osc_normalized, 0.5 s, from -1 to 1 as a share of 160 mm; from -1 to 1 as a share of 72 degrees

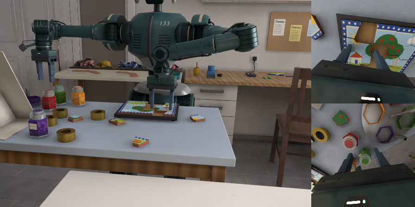R 369 -389 124, 0 0 -100, -24 -97 0, 61. L 319 109 37, 0 0 -100, 5 -100 0, 66. Base. Camera 1349 394 343, -92 -28 -27, -29 96 2

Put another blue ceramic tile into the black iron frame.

[0.000, 0.000, 0.000, 0.000, 0.000, 0.000, -0.11, 0.054, 0.368, 0.145, -0.001, -0.001, 0.119, -0.19, 0.000, 0.000, 0.000]
